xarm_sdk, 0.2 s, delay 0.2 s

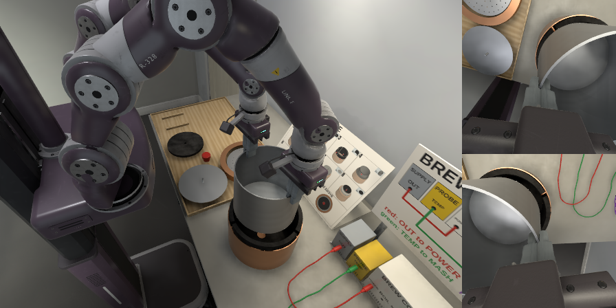R 434 -337 326, 0 0 -100, 14 -99 0, 4. L 409 -153 324, 0 0 -100, 14 -99 0, 4. Base. Camera 147 -602 819, 30 65 -70, 91 -41 0
right.set_servo_cartesian([434.0, -336.9, 325.7, 180.0, -0.2, 7.8])
right.set_gripper_position(35)
left.set_servo_cartesian([408.9, -152.6, 324.4, -179.9, 0.2, 7.8])
left.set_gripper_position(35)
base.move(0.0, 0.0, 0.0)

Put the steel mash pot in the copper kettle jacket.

right.set_servo_cartesian([433.5, -334.1, 327.6, 179.9, 0.2, 8.1])
right.set_gripper_position(0)
left.set_servo_cartesian([409.0, -150.8, 325.9, -180.0, -0.2, 7.7])
left.set_gripper_position(2)
base.move(0.1, -16.9, -0.4)
